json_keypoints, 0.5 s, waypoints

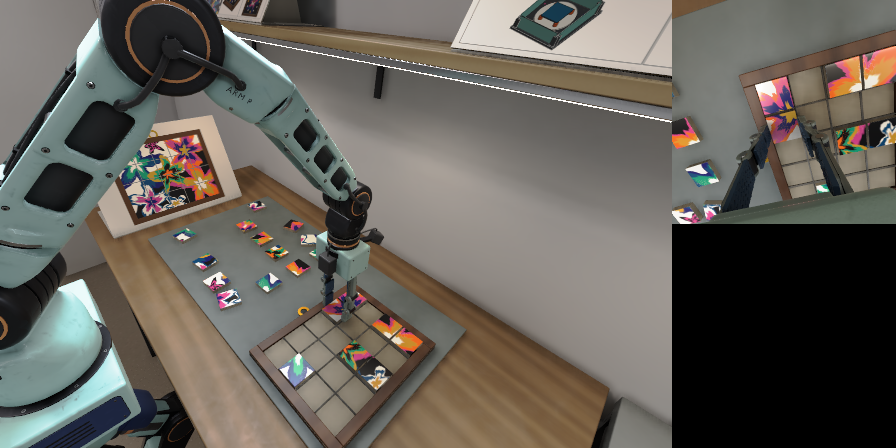R 492 -122 47, 0 0 -100, 2 -100 0, 48. Base. Camera 127 -456 598, 59 58 -56, 73 -69 6
{"arm": {"points": [491.7, -121.8, 166.6, 491.2, -87.7, 46.6, 492.5, -155.3, 46.5]}, "base": [0.0, 0.0, 0.000]}

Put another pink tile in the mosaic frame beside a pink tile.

{"arm": {"points": [492.2, -123.1, 165.6, 491.4, -81.1, 45.8, 493.0, -164.0, 45.4]}}
